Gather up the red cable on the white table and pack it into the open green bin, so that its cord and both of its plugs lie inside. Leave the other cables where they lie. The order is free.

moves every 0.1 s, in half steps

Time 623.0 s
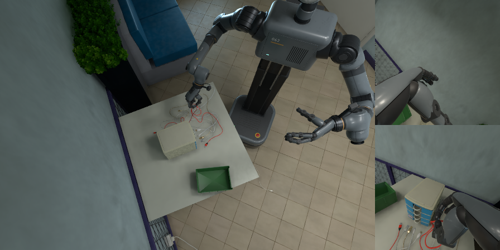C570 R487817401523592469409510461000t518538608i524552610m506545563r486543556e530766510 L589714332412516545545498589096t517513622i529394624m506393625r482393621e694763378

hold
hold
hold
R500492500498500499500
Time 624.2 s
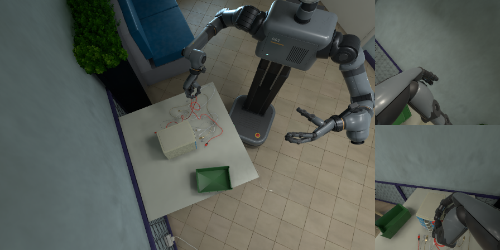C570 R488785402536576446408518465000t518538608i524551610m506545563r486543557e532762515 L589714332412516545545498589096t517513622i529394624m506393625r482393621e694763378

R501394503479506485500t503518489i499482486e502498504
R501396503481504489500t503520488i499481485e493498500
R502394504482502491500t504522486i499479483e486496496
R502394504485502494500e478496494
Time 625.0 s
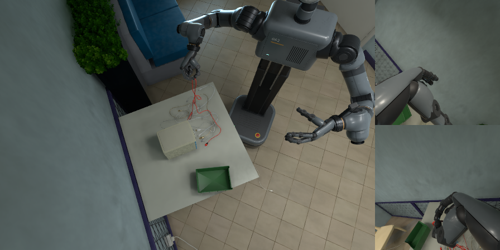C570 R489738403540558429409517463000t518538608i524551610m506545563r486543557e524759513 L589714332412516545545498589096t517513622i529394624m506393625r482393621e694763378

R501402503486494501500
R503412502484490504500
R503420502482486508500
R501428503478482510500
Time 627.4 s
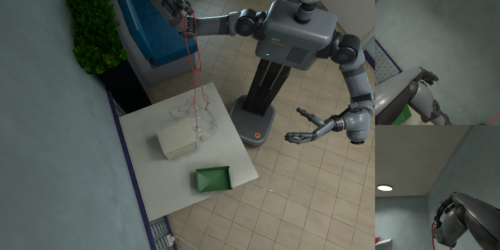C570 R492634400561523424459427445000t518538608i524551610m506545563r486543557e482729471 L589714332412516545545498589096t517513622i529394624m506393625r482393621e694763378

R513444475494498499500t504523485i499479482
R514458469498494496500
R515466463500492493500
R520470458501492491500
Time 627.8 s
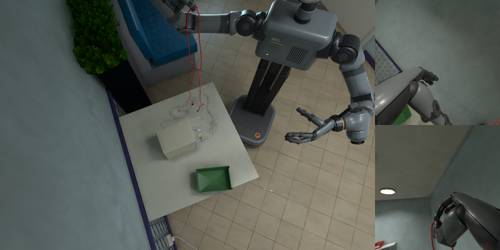C570 R496625393565521427460428444000t518538608i524550610m506545563r486543557e481719468 L589714332412516545545498589096t517513622i529394624m506393625r482393621e694763378

R521472452502494492500
R525476447504498493500e500460496
R525480443506504494500e501458505
R527486439508512495500e504450512
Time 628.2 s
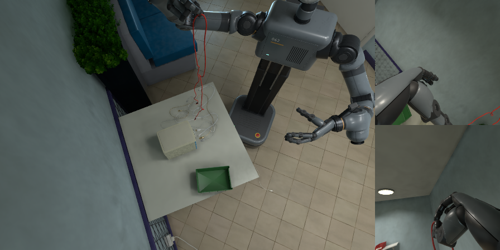C570 R501620381566521428457432440000t518538608i524550610m506545563r486543557e481710466 L589714332412516545545498589096t517513622i529394624m506393625r482393621e694763378

R527490435508518495500e508446518
R529494429511524497500
R526496425513526498500e517424515
R523498425511528497500e509446477
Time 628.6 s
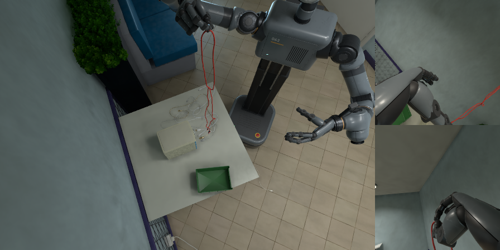C570 R506619365554526420446439443000t518538608i524550610m506545563r486543557e483695470 L589714332412516545545498589096t517513622i529394624m506393625r482393621e694763378

R523498423510528499500e505458449
R523500411512528500500e505462429
R523500402513528498500
R525498399513530498500
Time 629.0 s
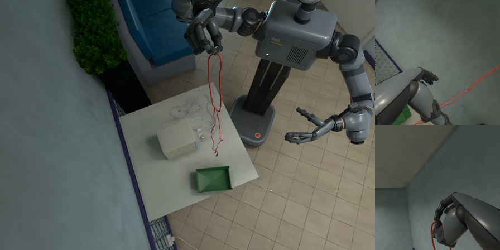C570 R510619346538533414434444449000t518538608i524550610m506545563r486543557e485687455 L589714332412516545545498589096t517513622i529394624m506393625r482393621e694763378

R526496401512530500500
R524496405510526499500
R519498409507520500500
R514498413504514500500
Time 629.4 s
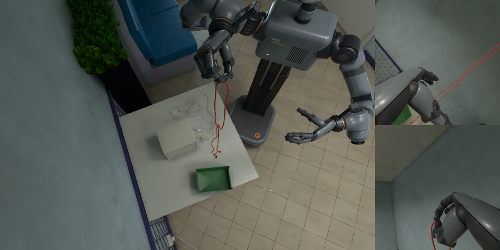C570 R514619325524540411426448457000t518538608i524550610m506545563r486543557e491679436 L589714332412516545545498589096t517513622i529394624m506393625r482393621e694763378

R508500416503510499500
R505502421
R504502428500502500500
R504500435
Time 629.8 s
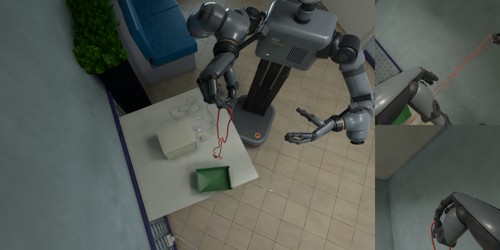C570 R514619309522541411425449458000t518538608i524550610m506545563r486543557e499675423 L589714332412516545545498589096t517513622i529394624m506393625r482393621e694763378

R504500442
R505500449
R502500454
R500498461
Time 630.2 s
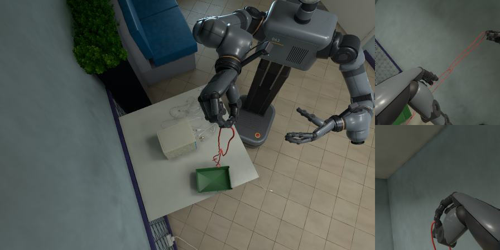C570 R515619297522541411425449458000t517538608i524550610m506545563r486543557e507673415 L589714332412516545545498589096t517513622i529394624m506393625r482393621e694763378

R501500468
R501500475t503518489i499483486m500500499r500500499
R501500479t502514492i499487490r500500498
R500498488t501511494i499489492r500500499
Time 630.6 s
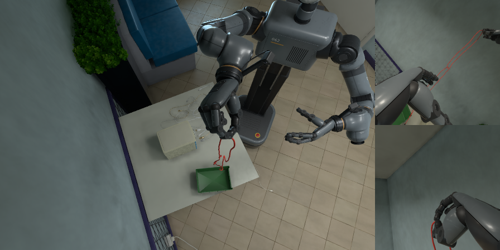C570 R515619292522541411425449458000t517538608i524551610m506545562r486543555e512672411 L589714332412516545545498589096t517513622i529394624m506393625r482393621e694763378

R499500497
hold
R499500502m500500501r500500501
hold
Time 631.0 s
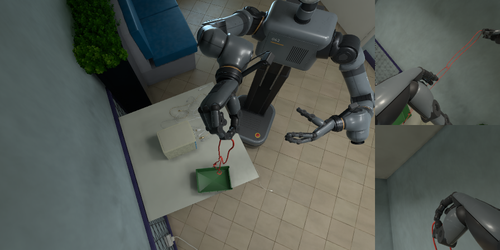C570 R515619292522540411424449459000t517538608i524550610m506545563r486543556e512672411 L589714332412516545545498589096t517513622i529394624m506393625r482393621e694763378

hold
hold
R502500497
hold
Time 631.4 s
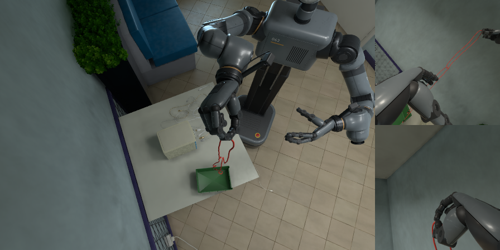C570 R515619291522540411425449459000t517538608i524550610m506545563r486543556e512672410 L589714332412516545545498589096t517513622i529394624m506393625r482393621e694763378

R501498498
hold
hold
hold
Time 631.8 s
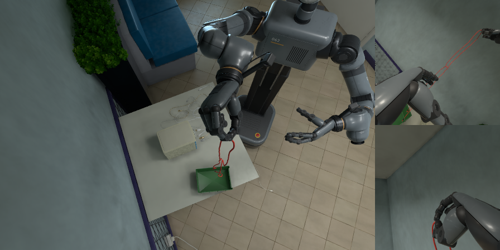C570 R515619291522540411425449459000t517538608i524550610m506545563r486543556e513672410 L589714332412516545545498589096t517513622i529394624m506393625r482393621e694763378

hold
hold
hold
hold
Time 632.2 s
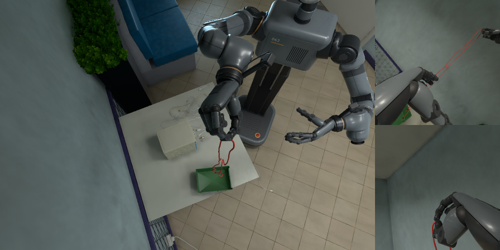C570 R515619291522540411425449459000t517538608i524550610m506545563r486543556e513672410 L589714332412516545545498589096t517513622i529394624m506393625r482393621e694763378

hold
hold
hold
hold
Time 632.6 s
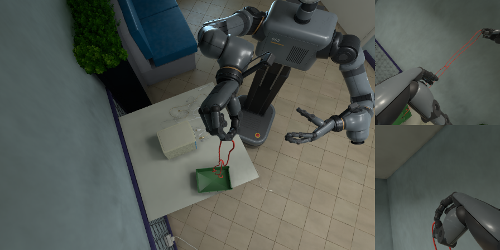C570 R515619291522540411425449459000t517538608i524550610m506545563r486543556e513672410 L589714332412516545545498589096t517513622i529394624m506393625r482393621e694763378

hold
hold
hold
hold
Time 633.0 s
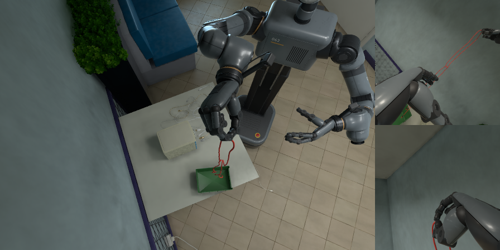C570 R515619291522540411425449459000t517538608i524550610m506545563r486543556e513672410 L589714332412516545545498589096t517513622i529394624m506393625r482393621e694763378

hold
hold
hold
R500500500
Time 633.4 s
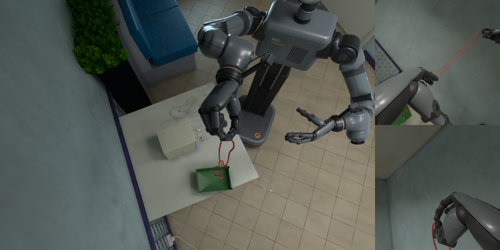C570 R515619291522540411425449459000t517538608i524550610m506545563r486543556e513672410 L589714332412516545545498589096t517513622i529394624m506393625r482393621e694763378

hold
hold
hold
hold
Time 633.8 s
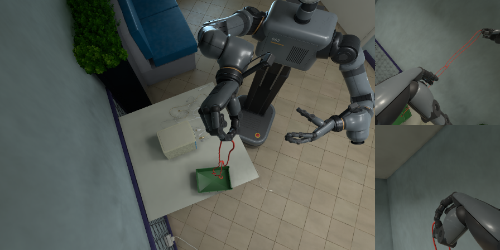C570 R515619291522540411425449459000t517538608i524550610m506545563r486543556e513672410 L589714332412516545545498589096t517513622i529394624m506393625r482393621e694763378

hold
hold
hold
hold
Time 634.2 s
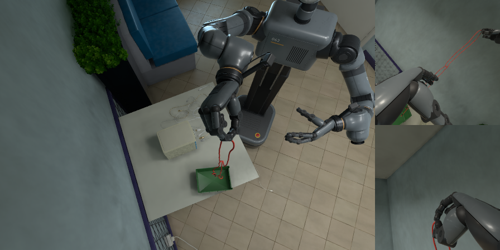C570 R515619291522540411425449459000t517538608i524550610m506545563r486543556e513672410 L589714332412516545545498589096t517513622i529394624m506393625r482393621e694763378

hold
hold
hold
hold
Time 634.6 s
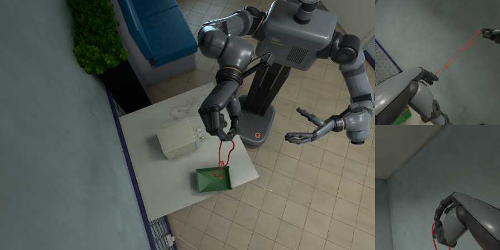C570 R515619291522540411425449459000t517538608i524550610m506545563r486543556e513672410 L589714332412516545545498589096t517513622i529394624m506393625r482393621e694763378

hold
hold
hold
hold
hold
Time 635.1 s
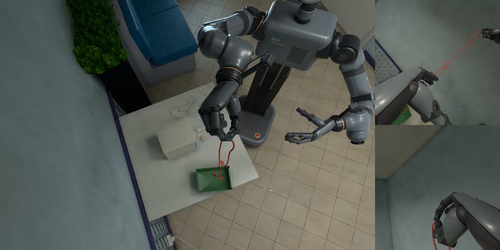C570 R515619291522540411425449459000t517538608i524550610m506545563r486543556e513672410 L589714332412516545545498589096t517513622i529394624m506393625r482393621e694763378

R499506502e500506500 L500508500e500508500
R499518502e500518500 L500518500e500518500
R500528500e500530500 L500528500e500530500
R500538500e500538500 L500538500e500538500
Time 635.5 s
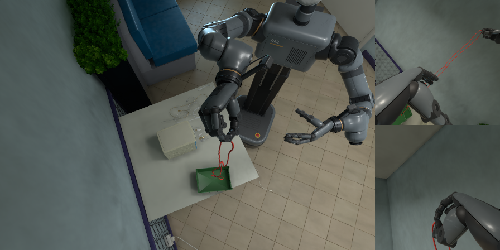C570 R515623291522540411425449459000t517538608i524550610m506545563r486543556e513676410 L589718332412516545545498589096t517513622i529394624m506393625r482393621e694767378

R501548498e497544501 L500548500e501544503
R500552500e493548503 L500552500e501546505
R500550500e495548501 L499550502e500546504
R501542503e498544499 L501542503e499544502
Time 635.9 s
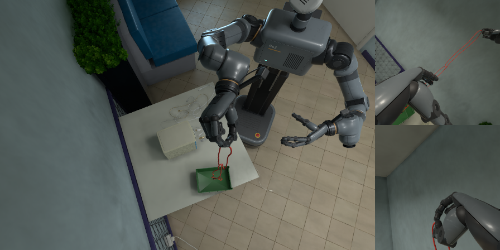C570 R515634291521540411425449459000t517538608i524550610m506545563r486543556e512686411 L589728332412516545545498589096t517513622i529394624m506393625r482393621e694777379

R501540503e500542500 L501540503e500542500
R502540501e500540500 L500542500e500542500
R500538500e502538501 L500540500e501540498
R500540500e502540501 L500540500e501540498
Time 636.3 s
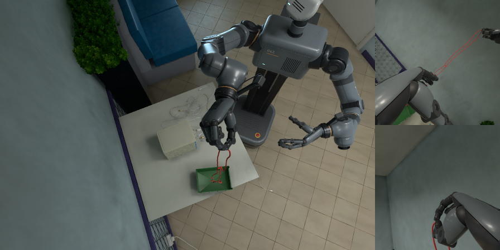C570 R515642291522540411425449459000t517538608i524550610m506545563r486543556e512695411 L589738332412516545545498589096t517513622i529394624m506393625r482393621e694786379

R499542502e500542500 L500540500e500542500
R499542502e498544499 L500542500e500542500
R499542502e500542500 L500542500e500542500
R502540501e503542499 L500542500e500542500
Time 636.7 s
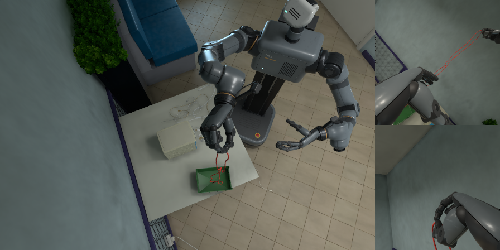C570 R515652291522540411425449459000t517538608i524550610m506545563r486543556e511704411 L589747332412516545545498589096t517513622i529394624m506393625r482393621e694795379

R502540501e500542500 L502542501e500542500
R500540500e501540498 L502540501e500542500
R500542500e500540500 L499540502e500542500
R502540501e500540500 L499540502e498540499
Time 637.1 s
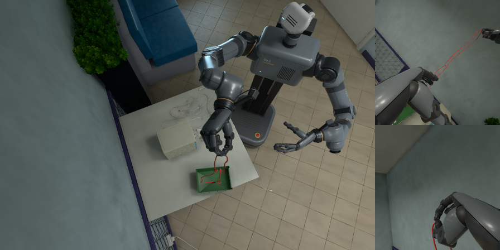C570 R515661291522540411425449459000t517538608i524550610m506545563r486543556e512713411 L589756332412516545545498589096t517513622i529394624m506393625r482393621e694804379

R499538502e501540498 L500538500e501540498
R499534502e505538499 L500534500e500538496
R500526500e511532497 L500526500e501534491
R503516499e508520498 L502516501e500520496
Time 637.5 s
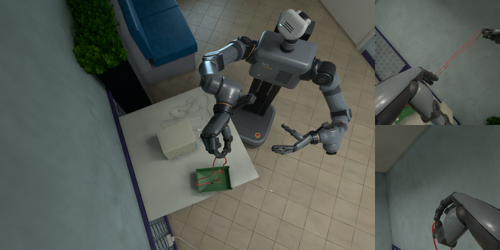C570 R515668291522540411424449459000t517538608i524550610m506545563r486543556e513721410 L589763332412516545545498589096t517513622i529394624m506393625r482393621e694812378

R502506501 L502506501
hold
hold
hold
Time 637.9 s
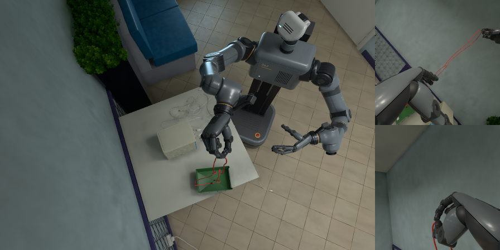C570 R515669291522540411425449459000t517538608i524550610m506545563r486543556e513722410 L589764332412516545545498589096t517513622i529394624m506393625r482393621e694813378

hold
hold
hold
hold
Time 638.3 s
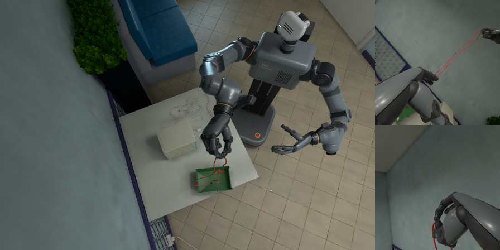C570 R515669291522540411425449459000t517538608i524550610m506545563r486543556e513722410 L589764332412516545545498589096t517513622i529394624m506393625r482393621e694813378

hold
hold
hold
R498506499502500501500
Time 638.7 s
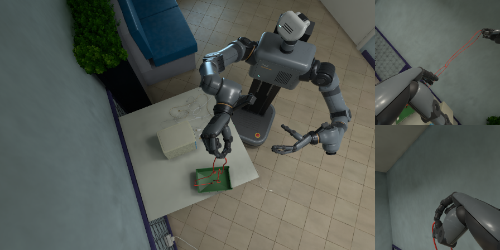C570 R515669291522540411425449459000t517538608i524550610m506545563r486543556e513722410 L589764332412516545545498589096t517513622i529394624m506393625r482393621e694813378

R498514496505502499500
R492524493509502496500
R492534493512500496500
R499546495513498494500
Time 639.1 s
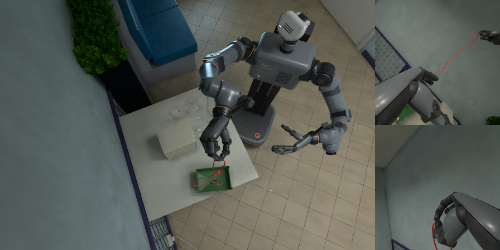C570 R514674290522545414423453456000t517538608i524550610m506545563r486543556e513723410 L589764332412516545545498589096t517513622i529394624m506393625r482393621e694813378

R507556497515496495500
R519560500515494495500
R528564503515494495500
R538564502512494496500t502513493i499488491
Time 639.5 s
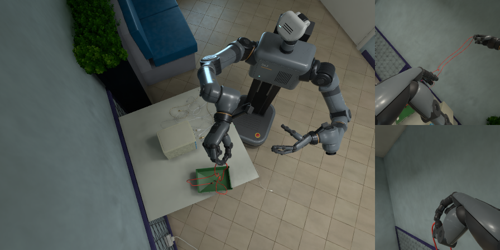C570 R518687290527553420423461449000t517538608i524550610m506545563r486543556e509727410 L589764332412516545545498589096t517513622i529394624m506393625r482393621e694813378

R539562497509492496500t503515492i499486490
R529564487508494498500t503514492i499487490
R514566476508496498500t502511494i499489492
R499568467510498499500
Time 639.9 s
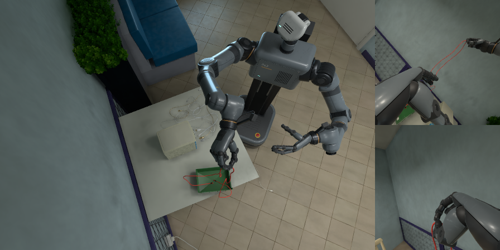C570 R524701287531557424425466444000t517538608i524550610m506545563r486543556e507732409 L589764332412516545545498589096t517513622i529394624m506393625r482393621e694813378

R481570461510500499500
R470570461508502498500
R459572464508504498500
R450568475508506498500
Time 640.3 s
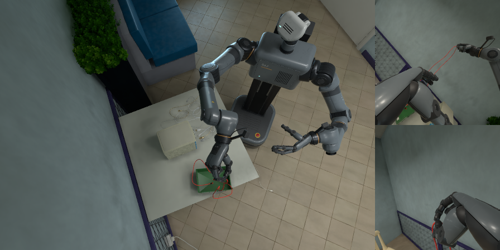C570 R518717279531562428423471443000t517538608i524550610m506545563r486543556e508737405 L589764332412516545545498589096t517513622i529394624m506393625r482393621e694813378

R446568484508508498500
R444566492505510499500
R440568499505510499500
R443568510508510498500
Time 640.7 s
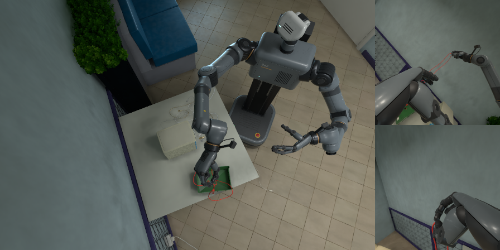C570 R506732276527565429419475446000t517538608i524550610m506545563r486543556e506743405 L589764332412516545545498589096t517513622i529394624m506393625r482393621e694813378

R447568519508508498500
R450568529508508498500e465534528
R456570534508508498500
R468570542508508498500
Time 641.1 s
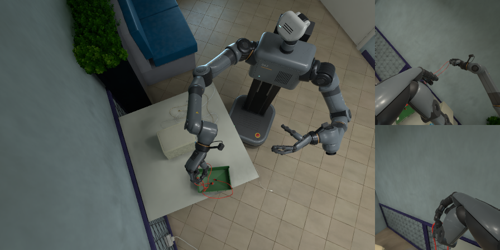C570 R495747282524569432416480450000t517538608i524550610m506545563r486543556e498749411 L589764332412516545545498589096t517513622i529394624m506393625r482393621e694813378

R479570548508506498500
R488570551508504498500t502513493i499488491
R499572553508502498500t503515491i499486489
R511572551510500499500t504517490i499484488
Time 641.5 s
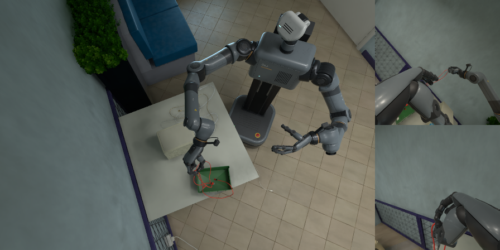C570 R492762292522572435414483452000t517538608i524550610m506545563r486543556e490754422 L589764332412516545545498589096t517513622i529394624m506393625r482393621e694813378

R523572547510500499500t504519488i499483486
R534570541508498498500t505521487i499481484
R541570536508496498500t505523485i499480482
R547568526510494499500
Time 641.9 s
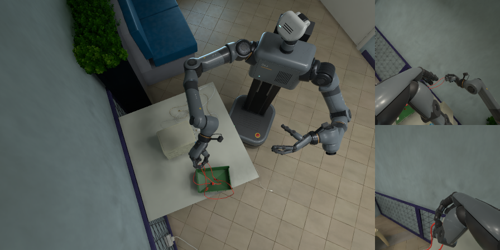C570 R499778302523576439414487451000t517539608i524550610m506545563r486543556e486758429 L589764332412516545545498589096t517513622i529394624m506393625r482393621e694813378

R552570515510492499500t505521486i499481483
R555570505508490498500t504517489i499484487m500500499r500500499
R553572497507490500500t503513493i499488491
R549572485509492501500t502511494i499489492
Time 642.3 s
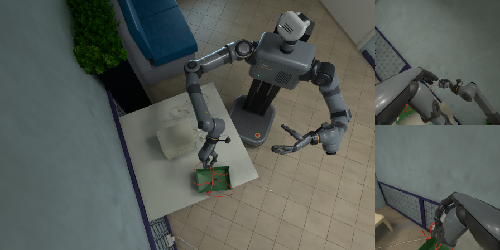C570 R510793304527579446417490445000t517539608i524550610m506546563r486543556e487763428 L589764332412516545545498589096t517513622i529394624m506393625r482393621e694813378

R543574474509494501500
R533578468509494501500r500500501
R522578467509496501500t503513493i499488491m500500501
R509578468507498500500
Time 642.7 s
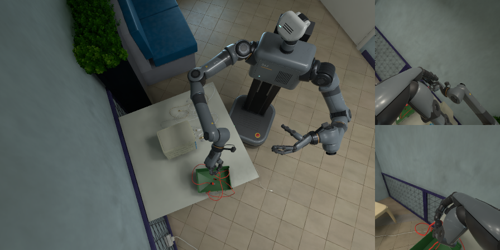C570 R517810297529583453420494441000t517539608i524550610m506545562r486543556e492769419 L589764332412516545545498589096t517513622i529394624m506393625r482393621e694813378

R501582468507500500500t503515491i499486489
R493586473508502502500t504517489i499484487
R490584478508502502500t504519488i499482486
R488588486506502501500t505521486i499481483
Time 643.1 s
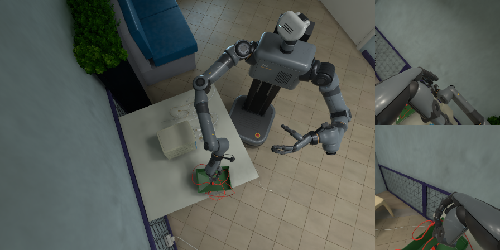C570 R516829291528586458419498441000t517539608i524550610m506546563r486543556e499776412 L589764332412516545545498589096t517513622i529394624m506393625r482393621e694813378

R488590488504502500500t505523485i499479482
R489590491503502502500
R491590495503502502500
R494592499503502502500t505523484
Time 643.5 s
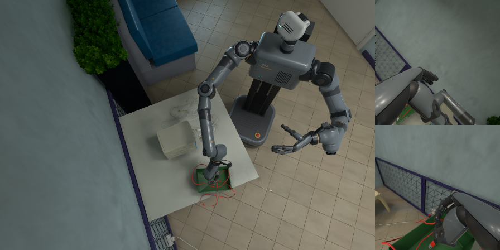C570 R514849289527588461419500442000t517539609i524550610m506546563r486543556e505784407 L589764332412516545545498589096t517513622i529394624m506393625r482393621e694813378

R496590500502502501500
R496584500
R496576500
R496562500
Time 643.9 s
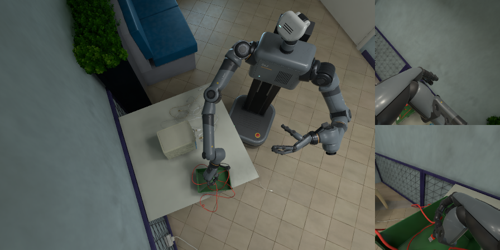C570 R513867289527588462418500442000t516539608i524550610m506546563r486543556e514792404 L589764332412516545545498589096t517513622i529394624m506393625r482393621e694813378

R496548500
R497532501t505522486i499481483
R499520502500502500500t504518489i499484487m500500499r500500499
R500508500t503513492i499487490
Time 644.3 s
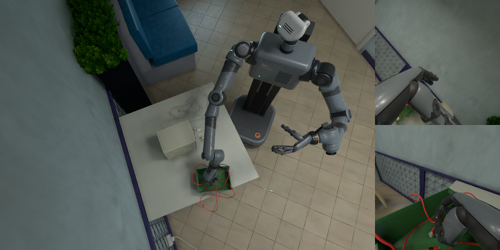C570 R513875289527588462418500443000t516539609i524550610m506545563r486543556e520795402 L589764332412516545545498589096t517513622i529394624m506393625r482393621e694813378

Rt502512493i499489491
hold
Rr500500501
Rm500500501
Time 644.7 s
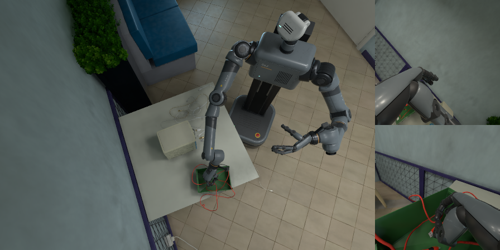C570 R513876289527588461418500443000t516539609i524550610m506545562r486543556e521795401 L589764332412516545545498589096t517513622i529394624m506393625r482393621e694813378

hold
hold
hold
R500494500
R500486500
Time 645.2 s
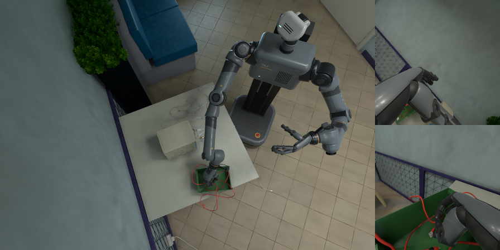C570 R513875289527588462418500443000t516539609i524550610m506546563r486543556e520795402 L589764332412516545545498589096t517513622i529394624m506393625r482393621e694813378

R499472502
R498458503
R497444505
R499432506e455476520
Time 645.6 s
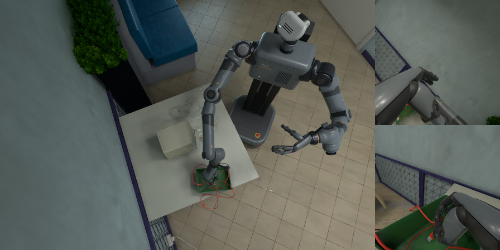C570 R512865289526588461418500443000t516539609i524550610m506546563r486543556e513791404 L589764332412516545545498589096t517513622i529394624m506393625r482393621e694813378

R500418504500500500500t503514492i499487490
R500408504498500499500t504516490i499485488
R501402505496500500500t504518488i499483486
R500400504496500500500t505520487i499481485
